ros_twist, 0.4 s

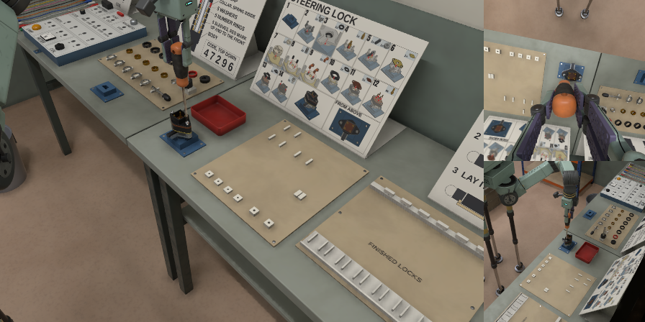R 661 -49 256, 0 0 -100, -7 100 0, 31. Base. Camera 154 -678 682, 55 49 -68, 66 -75 0

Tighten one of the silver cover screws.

twist: {linear: {x: 0.000, y: -0.001, z: 0.000}, angular: {x: 0.00, y: -0.01, z: 2.19}}
gripper: {position: 0.022}
cmd_vel: {linear: {x: 0.000, y: 0.000}, angular: {z: 0.000}}
